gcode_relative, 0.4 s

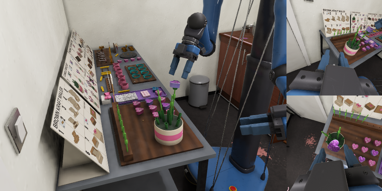R 475 99 299, 49 20 -84, 35 -94 -2, 57. L 451 450 256, 70 -63 -34, -67 -74 0, 30. Base. Camera 899 829 660, -30 -83 -48, -93 37 -6

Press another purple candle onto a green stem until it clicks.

T1 G91 G1 X-8.2 Y-30.8 Z0.7 A3.3 B2.6 C-9.2 S56.7
